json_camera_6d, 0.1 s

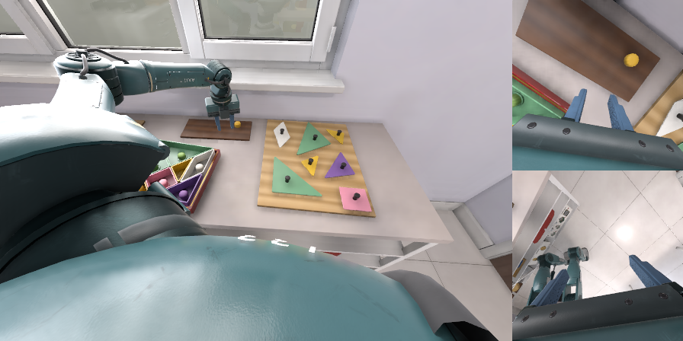R 461 236 84, 0 64 77, 77 49 -41, 110. L -119 -174 725, -4 52 85, 97 -19 16, 40. Base. Head 40 50. Camera 526, 0 -64 -77
{"right": {"position": [0.461, 0.236, 0.084], "rotation": [0.642, -0.587, 0.493, 0.767, 0.492, -0.413], "gripper": 0.110}, "left": {"position": [-0.119, -0.174, 0.725], "rotation": [-0.249, -0.833, 0.495, 0.968, -0.191, 0.164], "gripper": 0.040}, "base": [0.000, 0.000, 0.000], "head": [0.697, 0.872]}

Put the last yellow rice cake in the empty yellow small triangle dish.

{"right": {"position": [0.461, 0.236, 0.084], "rotation": [0.642, -0.587, 0.493, 0.767, 0.492, -0.413], "gripper": 0.110}, "left": {"position": [-0.108, -0.195, 0.741], "rotation": [-0.105, -0.848, 0.519, 0.994, -0.079, 0.072], "gripper": 0.040}, "base": [0.000, 0.000, 0.000], "head": [0.697, 0.872]}
